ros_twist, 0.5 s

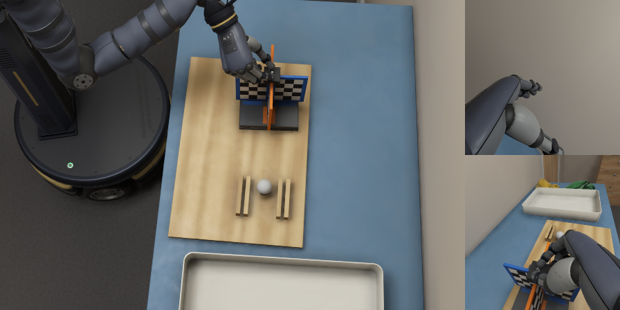R 526 -335 174, 63 -13 -76, -20 -98 0, 2, tips 17 34 124, 16 58 125, 6 43 75, -10 40 67, -21 39 60. L 551 90 356, 46 -88 11, -89 -46 2, 96, tips 15 12 123, 21 -106 124, 4 -106 125, -13 -107 122, -28 -104 102. Camera 369 -984 1375, 4 36 -93, 99 -15 -2

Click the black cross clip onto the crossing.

right_twist: {linear: {x: 0.000, y: 0.002, z: -0.023}, angular: {x: 0.00, y: 0.00, z: 0.00}}
right_gripper: {position: 0.003}
right_thumb: {thumb_x: -0.003, thumb_y: 0.001, thumb_z: 0.000}
right_index: {index_x: 0.000, index_y: 0.002, index_z: 0.001}
right_middle: {middle_x: 0.000, middle_y: 0.000, middle_z: 0.000}
right_ring: {ring_x: 0.000, ring_y: 0.000, ring_z: 0.000}
right_little: {little_x: 0.000, little_y: 0.000, little_z: 0.000}
left_twist: {linear: {x: 0.000, y: 0.000, z: 0.000}, angular: {x: 0.00, y: 0.00, z: 0.00}}
left_gripper: {position: 0.096}
left_thumb: {thumb_x: 0.000, thumb_y: 0.000, thumb_z: 0.000}
left_index: {index_x: 0.000, index_y: 0.000, index_z: 0.000}
left_middle: {middle_x: 0.000, middle_y: 0.000, middle_z: 0.000}
left_ring: {ring_x: 0.000, ring_y: 0.000, ring_z: 0.000}
left_little: {little_x: 0.000, little_y: 0.000, little_z: 0.000}
